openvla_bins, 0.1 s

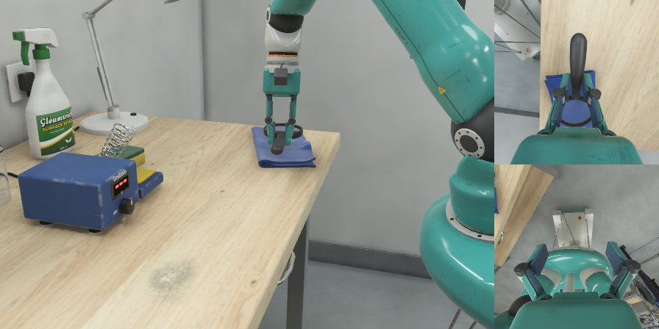R 398 -227 1126, 0 94 35, 88 -16 44, 96. L 66 -56 1061, -3 98 18, -99 -5 13, 20. Camera 1270, 0 -94 -35

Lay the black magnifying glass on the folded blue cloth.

128 128 128 128 128 128 255 131 122 144 128 119 125 0
